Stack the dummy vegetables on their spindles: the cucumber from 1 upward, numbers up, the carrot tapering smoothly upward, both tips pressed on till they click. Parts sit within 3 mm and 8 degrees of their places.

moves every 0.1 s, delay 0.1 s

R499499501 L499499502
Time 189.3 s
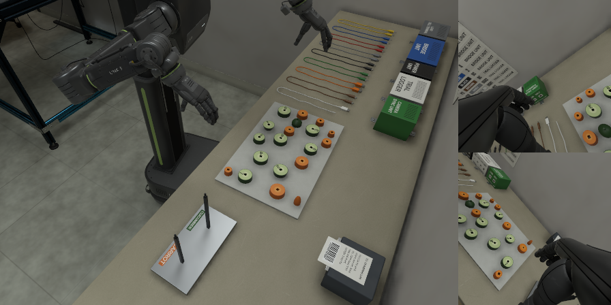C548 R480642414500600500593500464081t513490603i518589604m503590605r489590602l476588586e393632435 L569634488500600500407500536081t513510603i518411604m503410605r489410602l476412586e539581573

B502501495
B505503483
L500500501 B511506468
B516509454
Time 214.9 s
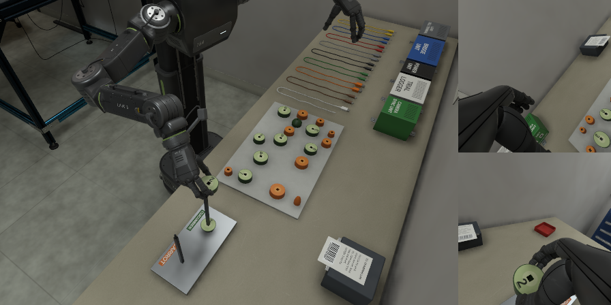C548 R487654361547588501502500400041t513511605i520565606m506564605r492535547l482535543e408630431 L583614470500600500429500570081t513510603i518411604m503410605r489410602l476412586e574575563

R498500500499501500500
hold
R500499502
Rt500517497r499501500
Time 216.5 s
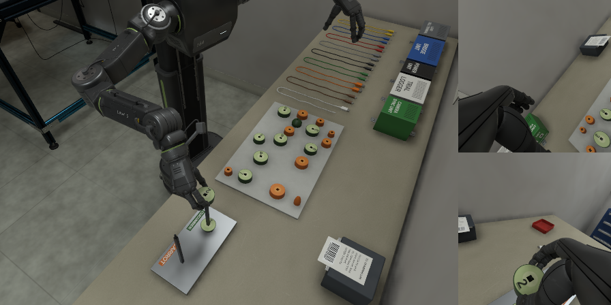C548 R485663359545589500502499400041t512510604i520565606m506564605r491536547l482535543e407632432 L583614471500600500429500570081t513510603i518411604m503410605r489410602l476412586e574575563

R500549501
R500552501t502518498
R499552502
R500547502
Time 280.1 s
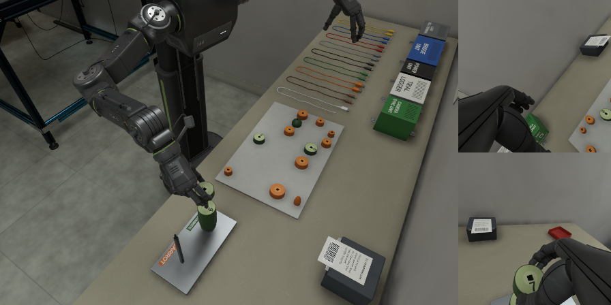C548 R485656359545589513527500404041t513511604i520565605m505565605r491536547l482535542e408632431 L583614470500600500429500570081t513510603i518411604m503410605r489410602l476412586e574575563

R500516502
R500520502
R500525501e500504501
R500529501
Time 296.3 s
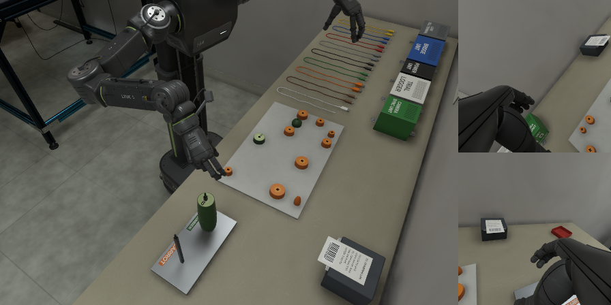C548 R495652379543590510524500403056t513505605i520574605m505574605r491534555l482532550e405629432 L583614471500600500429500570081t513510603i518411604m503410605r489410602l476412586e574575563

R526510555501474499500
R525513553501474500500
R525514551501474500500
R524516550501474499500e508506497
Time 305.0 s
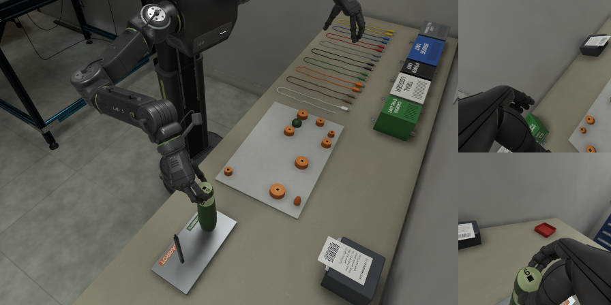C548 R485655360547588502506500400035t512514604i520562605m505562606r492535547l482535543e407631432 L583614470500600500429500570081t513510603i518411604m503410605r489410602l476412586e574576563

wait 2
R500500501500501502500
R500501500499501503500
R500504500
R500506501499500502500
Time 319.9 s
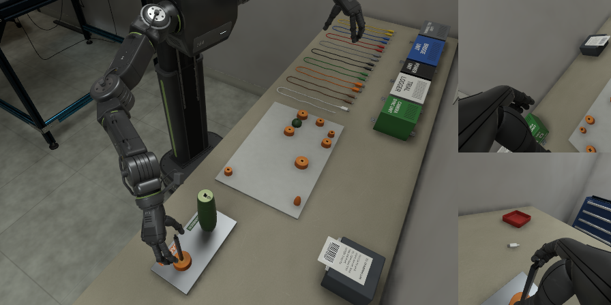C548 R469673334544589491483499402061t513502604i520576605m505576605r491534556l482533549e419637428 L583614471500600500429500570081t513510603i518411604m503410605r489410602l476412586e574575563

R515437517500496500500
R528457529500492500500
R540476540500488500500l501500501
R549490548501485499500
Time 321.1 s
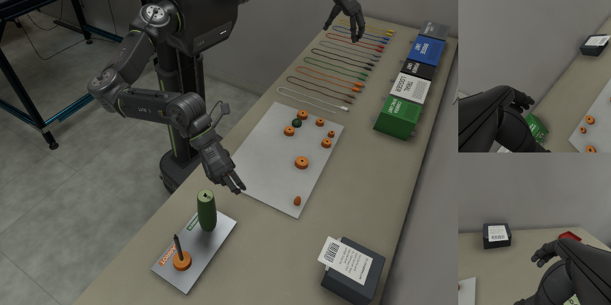C548 R507654369544589513529500404061t513502604i520576605m505576605r491534556l482533550e420633427 L583614471500600500429500570081t513510603i518411604m503410605r489410602l476412586e574575563

R554521551500475499500
R554524551500475499500
R553526550500475500500
R552527549501475500500
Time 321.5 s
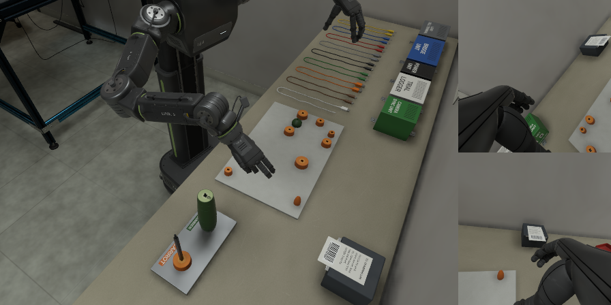C548 R525660385539589524553500415061t513502604i520576605m505576605r491534556l482533550e428637426 L583614471500600500429500570081t513510603i518411604m503410605r489410602l476412586e574575563

R552528549501476500500
R552529549501478499500
R551530549500479499500
R550531548500480499500e546515510
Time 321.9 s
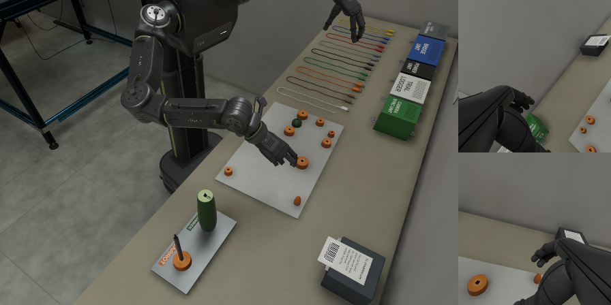C548 R541669400531589535574501433061t513502604i520576605m505576605r491534556l482533550e440643427 L583614471500600500429500570081t513510603i518411604m503410605r489410602l476412586e574575563

R548533546500481499500
R540539539500483499500
R531544529500486500500
R519543518
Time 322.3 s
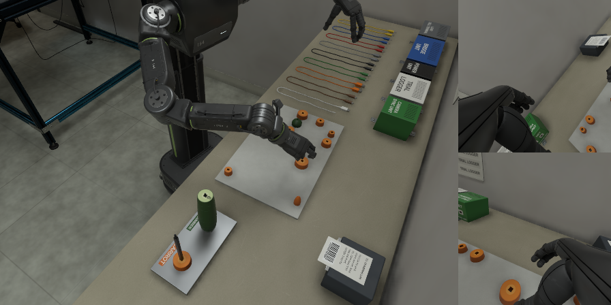C548 R557680415523588541587500450061t513502604i520576605m505576605r491534556l482533550e454648431 L583614471500600500429500570081t513510603i518411604m503410605r489410602l476412586e574575563

R509536510499495500500
R503523505
hold
R499504501
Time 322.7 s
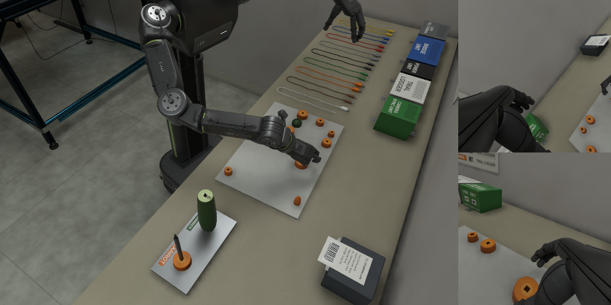C548 R562692419519588543591500458061t513502604i520576605m505576605r491534556l482533550e461653434 L583614471500600500429500570081t513510603i518411604m503410605r489410602l476412586e574575563

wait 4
R499499501
hold
R498499500
hold
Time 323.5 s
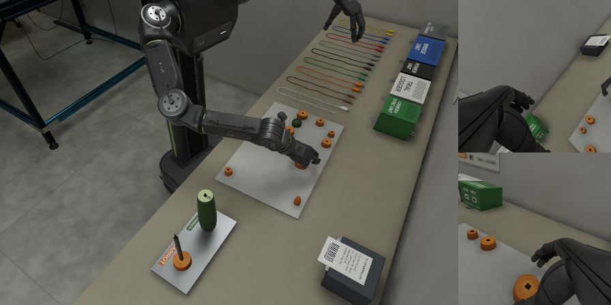C548 R561694419520589542591500458061t513502604i520576605m505576605r491534556l482533550e461654435 L583614471500600500429500570081t513510603i518411604m503410605r489410602l476412586e574575563

hold
R499499501
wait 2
R500508501t499505500i500495500m500495500
R499516501
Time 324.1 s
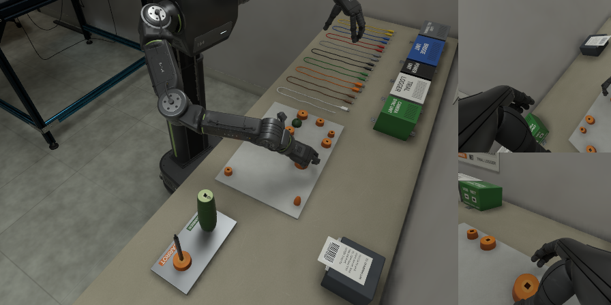C548 R561694419520589542591500458061t513502604i520576605m505576605r491534556l482533550e461654435 L583614471500600500429500570081t513510603i518411604m503410605r489410602l476412586e574575563

R499519501t500505500i500495500m500495500
R499516502t500505500i500495500m500495500
Rt500505500i500495500m500495500
Rt500504500i500495500m500495500
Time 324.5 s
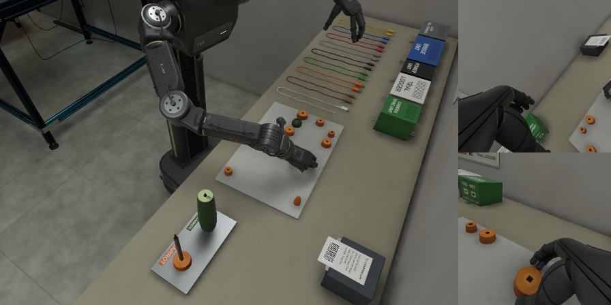C548 R561699419520588542591500458047t513509604i520569605m505569605r491534556l482533550e461656436 L583614471500600500429500570081t513510603i518411604m503410605r489410602l476412586e574575563

Rt500504500i500495500m500495500
Rt500504500i500495500m500495500
Rt500499500i500495500m500499500
Rt500503500i500499500m500499500
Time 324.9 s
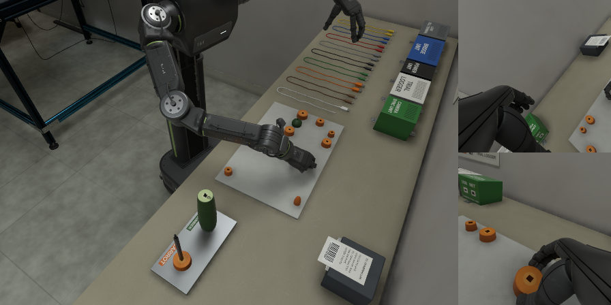C548 R561700419520589542591500458040t513511605i520564606m505564606r491534556l482533550e461656436 L583614471500600500429500570081t513510603i518411604m503410605r489410602l476412586e574575563

Rt500509499i499498499m500497499r500500498l500500499
Rt501515498i499496499m500494498l500500498
Rt501515498i499494499m500493498r500500497
Ri500492499m500492498l501500498
Rr500500498l501500498
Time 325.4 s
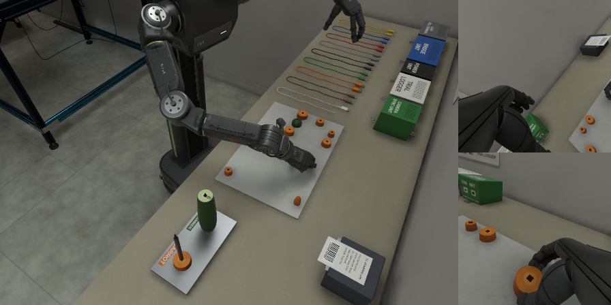C548 R561700419520589542591500458038t513513604i520563605m505564605r491534553l482533548e461656436 L583614471500600500429500570081t513510603i518411604m503410605r489410602l476412586e574575563

Rr500500498
R499494501t501514498i499493499r500500498l500500498
R499486501
R499474500500501500500r500500498l500500498
R496462498500502500500
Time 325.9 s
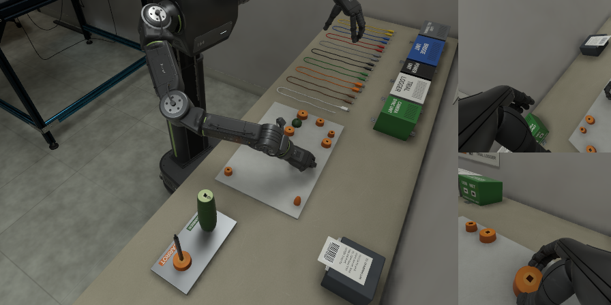C548 R561699419520589542591500458038t513513605i520563605m505563605r492533551l482533546e461656436 L583614471500600500429500570081t513510603i518411604m503410605r489410602l476412586e574575563

R489452492501506500500r500501498l500501498e485480486
R479447483501510499500e476477483
R467451473500514500500
R459457465500517500500
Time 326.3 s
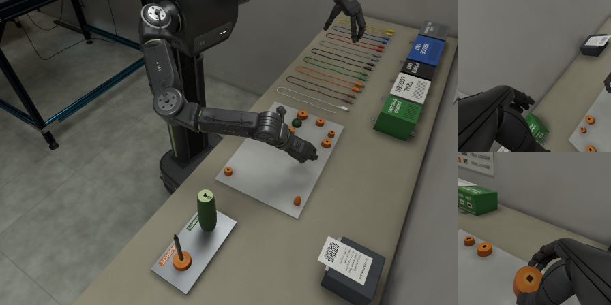C548 R559686417522588541588500453038t513513605i520563605m505563605r492534549l482534544e457651432 L583614471500600500429500570081t513510603i518411604m503410605r489410602l476412586e574575563

R453464460500519500500r500501499l500501499
R451467458500521500500
R450469457500522500500
R450469457500523500500
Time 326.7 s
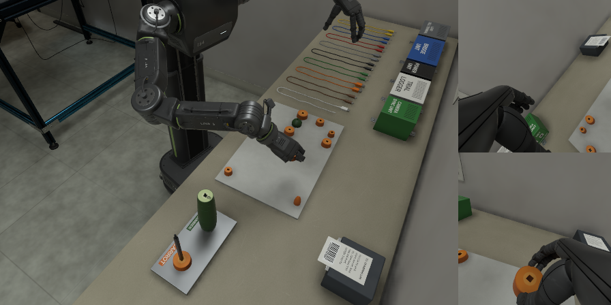C548 R545673404530588536577500436038t513513605i520563605m505563605r492535548l482535543e443645428 L583614471500600500429500570081t513510603i518411604m503410605r489410602l476412586e574575563

R450471457500523500500r500501499
R451471458500524500500
R451473458500524500500e468482500
R451475458500524500500
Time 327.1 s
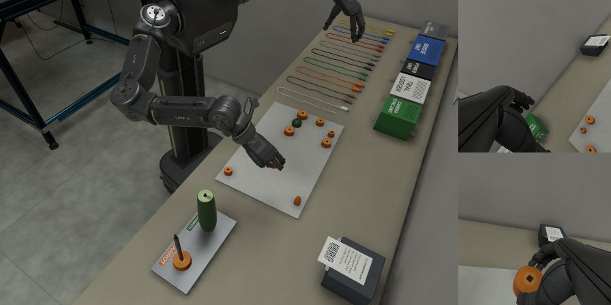C548 R530664390538588527558500418038t513513605i520563605m505563605r492536547l482535543e431640427 L583614471500600500429500570081t513510603i518411604m503410605r489410602l476412586e574575563

R451478458500524500500
R450480458500525500500
R449483457500525500500
R449485456500525500500
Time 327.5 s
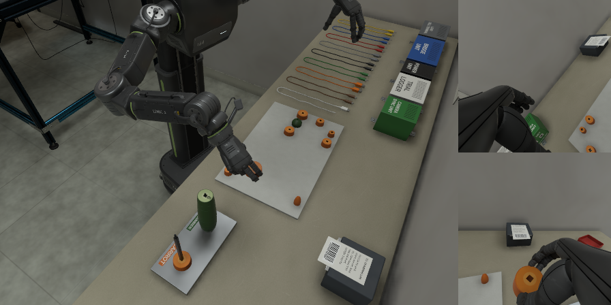C548 R514657376544588516534500406038t513513605i520563605m505563605r492536547l482535543e422635427 L583614471500600500429500570081t513510603i518411604m503410605r489410602l476412586e574575563

R448488455500524500500
R447490454500524500500
R447494454499523500500
R446496454499522501500
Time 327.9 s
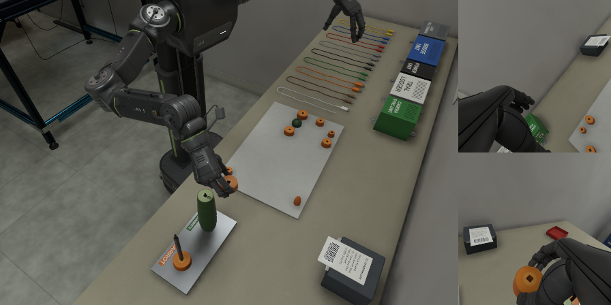C548 R498653361547588504508501400038t513513605i520563605m505563605r492536547l482535543e416632428 L583614471500600500429500570081t513510603i518411604m503410605r489410602l476412586e574575563

R447498454499521501500e500494499
R448501454500519501500e505495498
R452507458500517500500e506497498
R459513465499514500500
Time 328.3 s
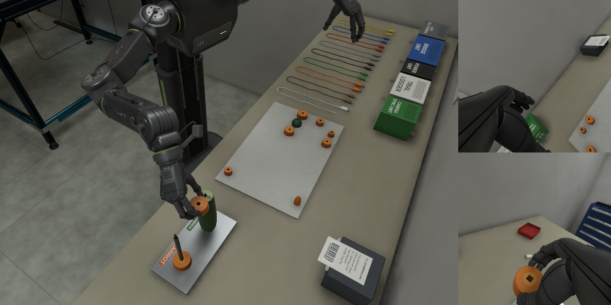C548 R480652345547588493484500401038t513513605i520563605m505563605r492536547l482535543e415630428 L583614470500600500429500570081t513510603i518411604m503410605r489410602l476412586e574575563

R472518476499509501500
R484519487499505501500
R493514495
hold
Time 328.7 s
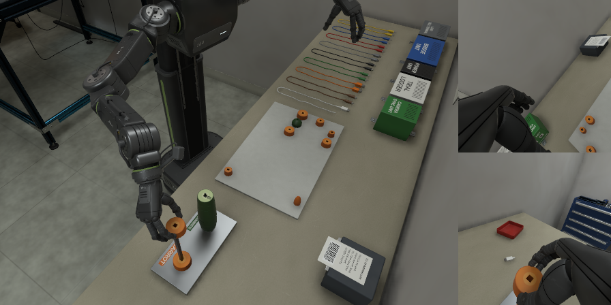C548 R470657335546588488473501404038t513513605i520563605m505563605r492536547l482535543e417631428 L583614470500600500429500570081t513510603i518411604m503410605r489410602l476412586e574576563

hold
hold
hold
hold
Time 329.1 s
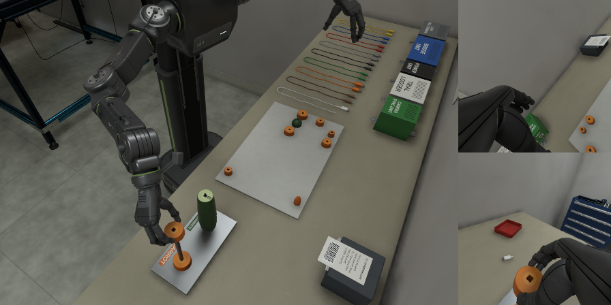C548 R469659335545588487472500404038t513513605i520563605m505563605r492536547l482535543e417632428 L583614471500600500429500570081t513510603i518411604m503410605r489410602l476412586e574576563

hold
R500499502
R501499503
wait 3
R500500501500499501500
R499501500
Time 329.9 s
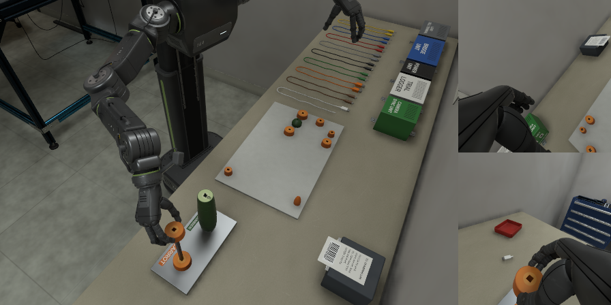C548 R469659335545588487472500404038t513513605i520563605m505563605r492536547l482535543e417632428 L583614471500600500429500570081t513510603i518411604m503410605r489410602l476412586e574576563

R499505500501499501500
R499508501
R500511502
R500512502
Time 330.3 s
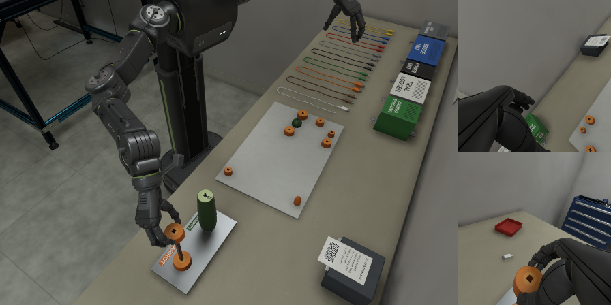C548 R469661334544589488473500404038t513513605i520563605m505563605r492536547l482535543e417632428 L583614471500600500429500570081t513510603i518411604m503410605r489410602l476412586e574576563

R500516502
R500521502
R500530502
R500539501
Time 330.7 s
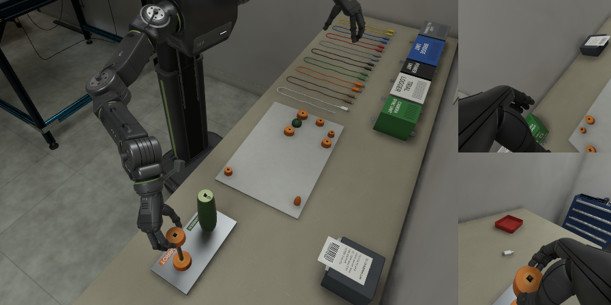C548 R469666334544589488473501404038t513513605i520563605m505563605r492536547l482535543e417634428 L583614471500600500429500570081t513510603i518411604m503410605r489410602l476412586e574576563

R500547502
R500552502
R500549502
R500543502
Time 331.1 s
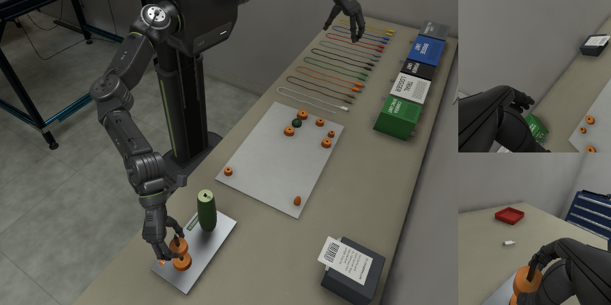C548 R469680334544589488473501404038t513513605i520563605m505563605r492536547l482535543e418639429 L583614471500600500429500570081t513510603i518411604m503410605r489410602l476412586e574576563

R500532502
R500522502
R500513502
hold
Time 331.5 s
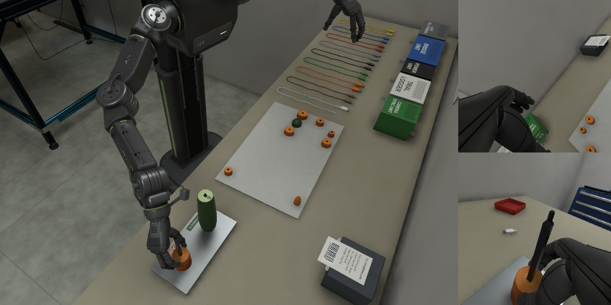C548 R469692334544589488473501404038t513513605i520563605m505563605r492536547l482535543e421643429 L583614470500600500429500570081t513510603i518411604m503410605r489410602l476412586e574576563

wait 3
Rt500507499i499497499m500497499
Rt499500500i500499500m500499500
Rt500499500i500501500m500501500
Rt500499500i500502500m500502500
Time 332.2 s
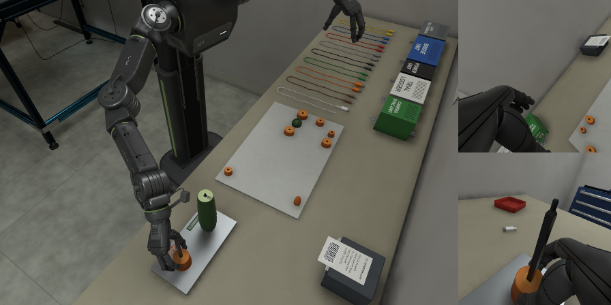C548 R469694334544589488473501404040t513511605i520563605m505564605r492536547l482535543e422644429 L583614471500600500429500570081t513510603i518411604m503410605r489410602l476412586e574576563

Rt500498500i500502500m500503500
Rt500498500i500503500m500503500
Rt500493500i500509500m500508500r500500502l500499503
Rt500495500r500499503
Rr500498506l501498505
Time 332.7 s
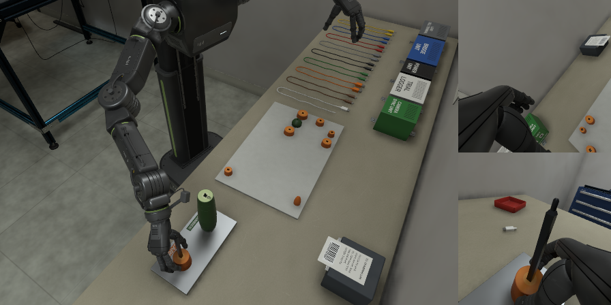C548 R469694334544589488473501404051t513506605i520570605m505571605r492536548l482534544e422644429 L583614470500600500429500570081t513510603i518411604m503410605r489410602l476412586e574576563

Rm500502500l500500503
R500494502r500500503l500500502
R500485502r500500502l500500501
R500472501r500500502l500500501
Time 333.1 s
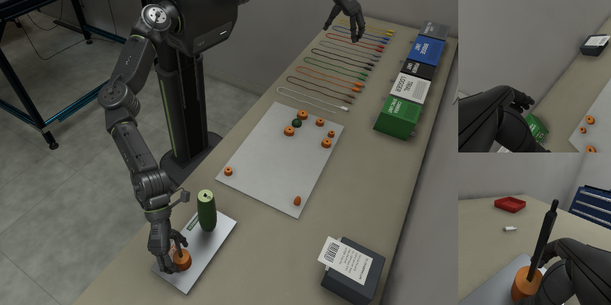C548 R469694334544589488473501404057t513505605i520574605m505574605r492534553l482534548e422644429 L583614470500600500429500570081t513510603i518411604m503410605r489410602l476412586e574576563

R499457501l500500501e493482497
R499444502l500500501
R499434502r500500501l501499502
R499428502l501499501
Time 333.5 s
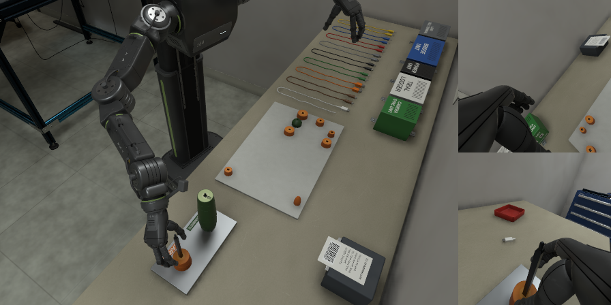C548 R469680334544589488473500404057t513504605i520574605m505574605r492534555l482533549e419639429 L583614470500600500429500570081t513510603i518411604m503410605r489410602l476412586e574575563

R500425502
R506431510500498500500
R515445523500496500500
R525462538500492500500
